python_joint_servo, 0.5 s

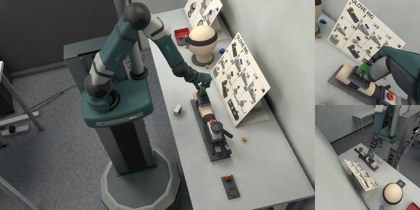R joints -98 34 129 -19 11, -28 468 187, -12 -2 -99, 2 100 -2, 9, tips 16 28 124, 16 59 126, 7 45 63. Torso joints 758. Base. Camera 990 198 1383, -63 2 -78, 19 97 -13
arm.servo_j([-1.711, 0.590, 2.250, -0.334, 0.199])
arm.gripper.move(0.009)
arm.move_thumb(0.016, 0.028, 0.124)
arm.move_index(0.016, 0.059, 0.126)
arm.move_middle(0.007, 0.045, 0.063)
torso.move(0.758)
base.move(0.000, 0.000, 0.000)

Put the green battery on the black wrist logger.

arm.servo_j([-1.712, 0.602, 2.255, -0.372, 0.194])
arm.gripper.move(0.000)
arm.move_thumb(0.017, 0.041, 0.120)
arm.move_index(0.018, 0.045, 0.121)
